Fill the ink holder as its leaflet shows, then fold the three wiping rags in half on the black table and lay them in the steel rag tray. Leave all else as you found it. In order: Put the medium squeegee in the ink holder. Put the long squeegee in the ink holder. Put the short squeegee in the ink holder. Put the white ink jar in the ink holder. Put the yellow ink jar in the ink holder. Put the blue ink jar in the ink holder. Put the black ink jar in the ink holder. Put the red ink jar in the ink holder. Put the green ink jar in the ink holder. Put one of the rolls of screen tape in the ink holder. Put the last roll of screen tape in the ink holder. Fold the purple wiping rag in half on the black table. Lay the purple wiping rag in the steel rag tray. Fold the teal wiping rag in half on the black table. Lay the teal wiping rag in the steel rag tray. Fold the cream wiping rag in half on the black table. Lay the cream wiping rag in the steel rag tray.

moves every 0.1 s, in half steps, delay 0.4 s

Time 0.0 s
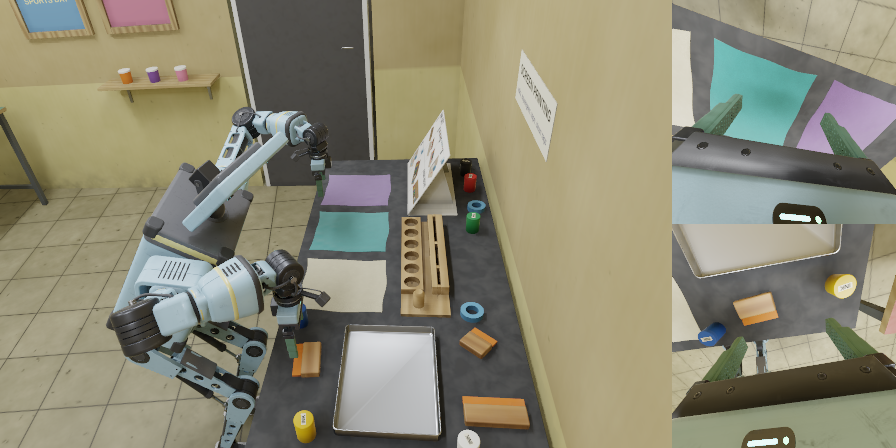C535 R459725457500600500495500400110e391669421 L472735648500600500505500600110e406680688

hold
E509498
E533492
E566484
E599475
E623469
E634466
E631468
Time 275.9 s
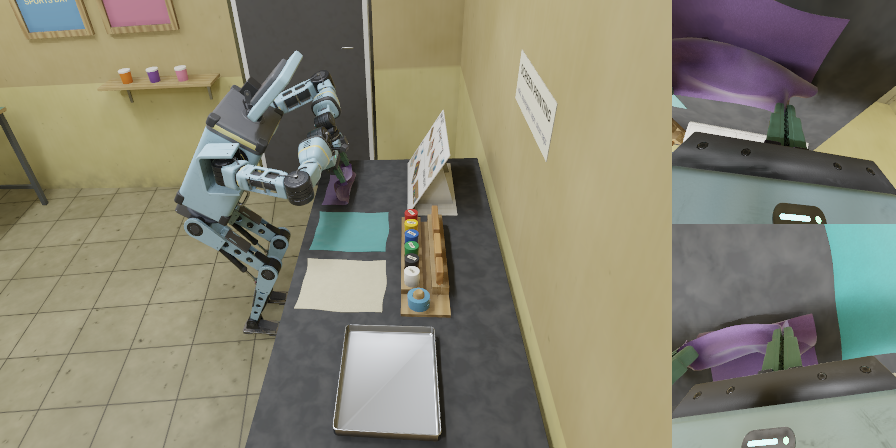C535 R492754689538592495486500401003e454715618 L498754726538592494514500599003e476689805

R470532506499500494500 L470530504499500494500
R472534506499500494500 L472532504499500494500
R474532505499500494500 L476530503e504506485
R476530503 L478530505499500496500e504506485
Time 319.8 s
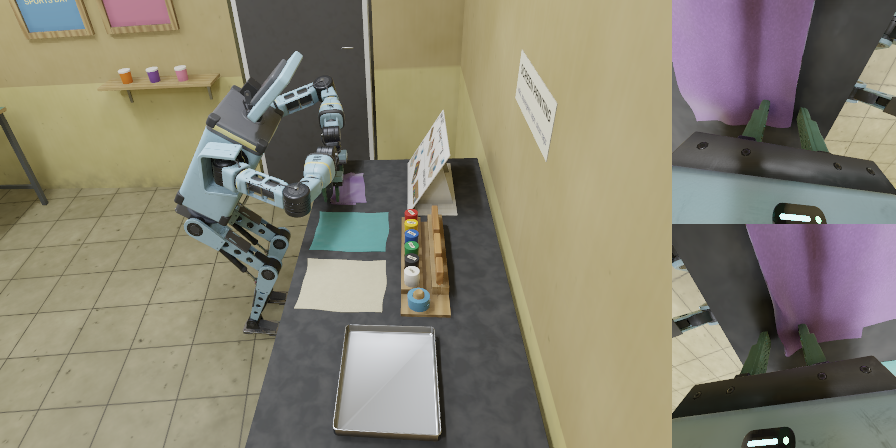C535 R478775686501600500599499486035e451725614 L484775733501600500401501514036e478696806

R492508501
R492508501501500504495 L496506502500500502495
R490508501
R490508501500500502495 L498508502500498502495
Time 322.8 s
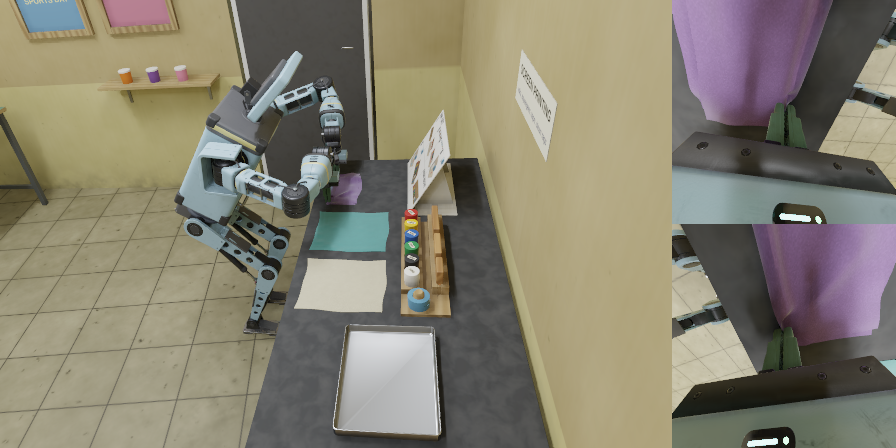C535 R474775687502600500599498486002e451725613 L484774732499600500401499514003e478696806

hold
L502508504
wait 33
R498506500 L502504504502498500500
R498504500 L502502504
R498498500501500504500 L502498502
R502492502 L504492501
R508484501 L510484501502500498500
R516478498498500500500 L514476500
R522474495 L520472499
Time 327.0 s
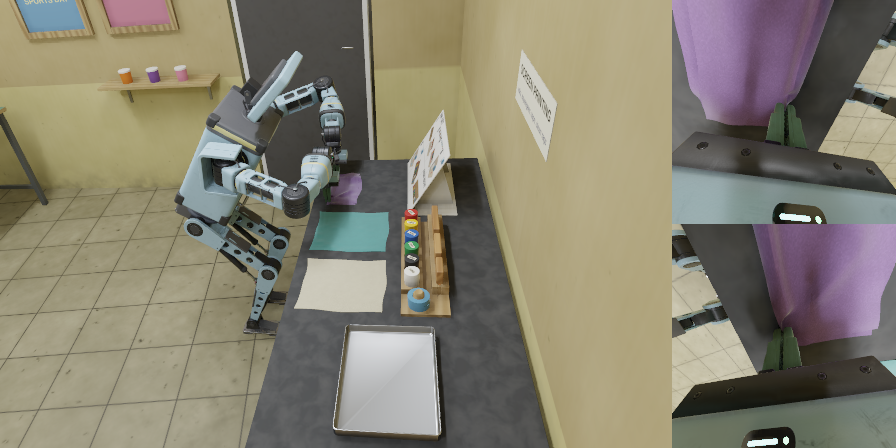C535 R474775687501600500599499486002e451725613 L484774732499600500401499513003e478696806

R526470495 L524468499502498498500
R533464494500500498500 L528464496
R537460493499500496500 L533460494500500498500
R538460495499500496500 L536458495499502496500
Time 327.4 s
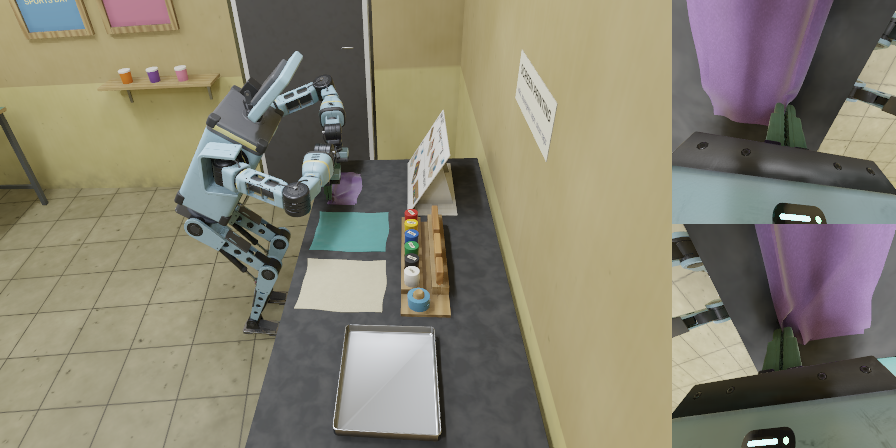C535 R475772687500600501599500486002e451723614 L485772732500600501401500513003e478695806

R540462495499500496500 L536460495
R542462495 L534460496499500496500e496480488
R540462495499500496500 L534460496e495478491
R540458497 L534460496499500496500
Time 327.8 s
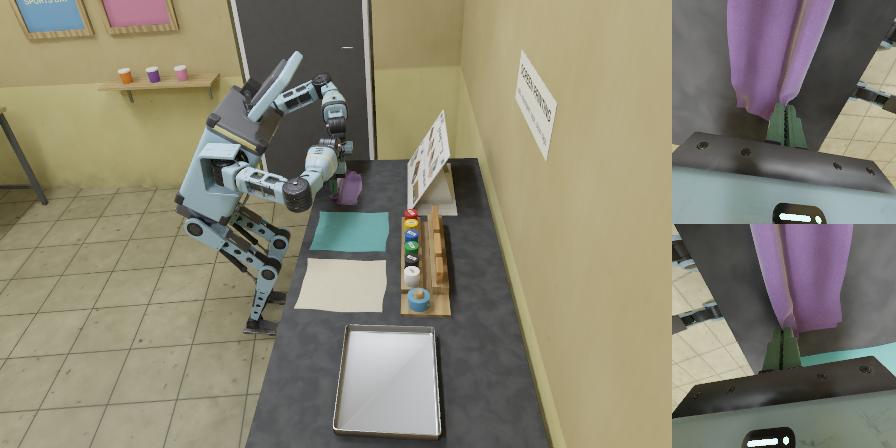C535 R483764685501600500599499487002e453719615 L492763732502600501401502512003e477692806

R540458499499500496500 L536462495
R540460497499500496500 L535460493499500496500
R540462495499500496500e506468515 L533460492
R540460495499500496500e506468517 L533460494499500496500
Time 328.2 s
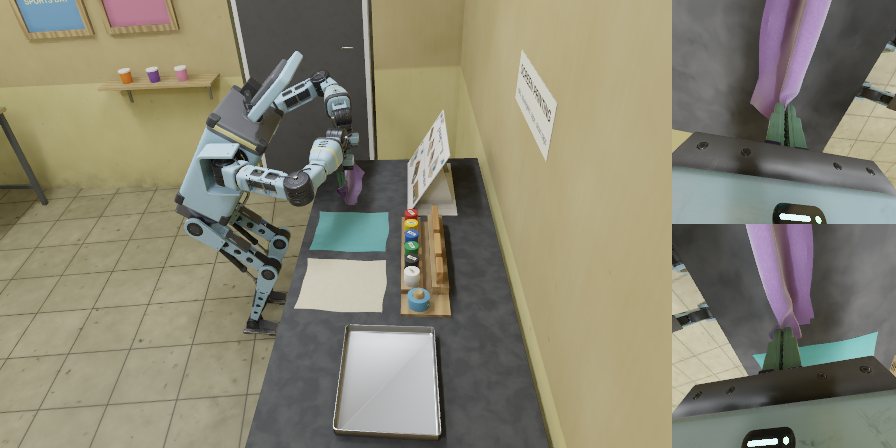C535 R491756684503600500599497487002e454715618 L499755731504600501401504513003e476688804

R538462495499500496500 L534462498499500496500
R534462496499500496500e506470517 L534464498499500496500
R534460496499500494500e502456516 L534462496499500496500e497498492
R534458498499500494500e502460518 L534460496499500496500e497486480
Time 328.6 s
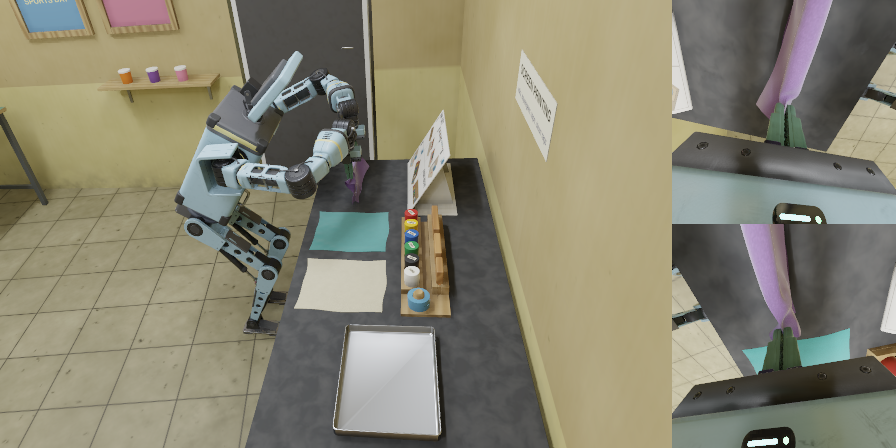C535 R501746684505600499599495487002e456709621 L507745729506600500401506513003e476685801

R536458497 L534460496501500496500
R534464496499500496500 L530464496501500496500
R531466494499500494500 L528466496499500496500
R526470495 L524472497499500496500
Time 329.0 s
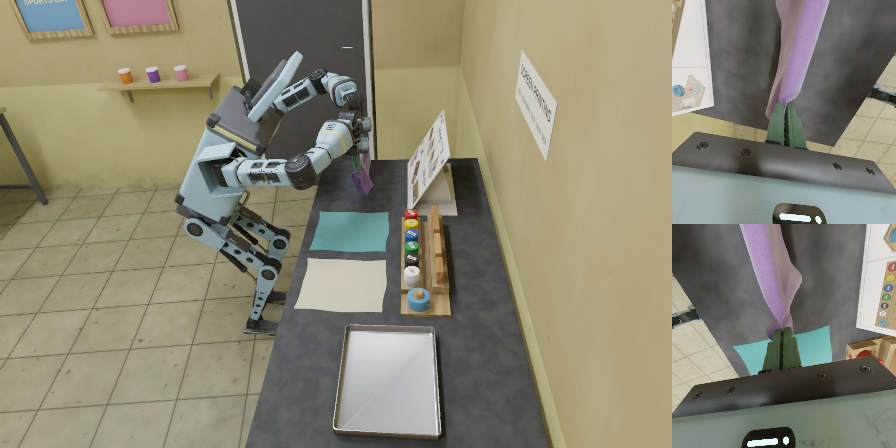C535 R509737683508600499599492487002e457702625 L515737728509600499401509513003e475683798

R520474497 L520476497499500496500
R516482498500500498500 L516482496
R510492499 L510490497
R504498499500500498500 L504496499
